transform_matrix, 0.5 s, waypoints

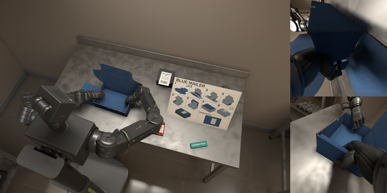R 477 -122 22, -23 -11 -97, -4 99 -10, 5, tips 14 33 103, 19 49 104, 4 51 103, -10 51 101, -23 54 92. L 505 120 29, 74 16 -66, -21 98 1, 0, tips 8 -28 92, 17 -38 87, 5 -38 53, -9 -36 47, -19 -36 42. Base. Camera -162 -494 1444, 46 19 -87, 37 -93 0
right matrix: -0.972 -0.039 -0.230 0.477 -0.015 0.994 -0.105 -0.122 0.233 -0.099 -0.967 0.022; gripper: 0.005; thumb: 0.014 0.033 0.103; index: 0.019 0.049 0.104; middle: 0.004 0.051 0.103; ring: -0.010 0.051 0.101; little: -0.023 0.054 0.092
left matrix: -0.642 -0.212 0.737 0.505 -0.134 0.977 0.164 0.120 -0.755 0.007 -0.656 0.029; gripper: 0.000; thumb: 0.008 -0.028 0.092; index: 0.017 -0.038 0.087; middle: 0.005 -0.038 0.053; ring: -0.009 -0.036 0.047; little: -0.019 -0.036 0.042
base: 0.000 0.000 0.000

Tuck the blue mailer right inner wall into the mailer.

right matrix: -0.969 -0.031 -0.245 0.476 -0.029 1.000 -0.012 -0.120 0.245 -0.005 -0.970 0.002; gripper: 0.000; thumb: 0.018 0.063 0.084; index: 0.017 0.036 0.098; middle: 0.004 0.049 0.101; ring: -0.010 0.049 0.101
left matrix: -0.610 -0.210 0.764 0.504 -0.131 0.978 0.165 0.122 -0.782 0.001 -0.624 0.023; thumb: 0.018 -0.053 0.075; index: 0.020 -0.025 0.077; ring: -0.008 -0.035 0.048; little: -0.018 -0.035 0.043
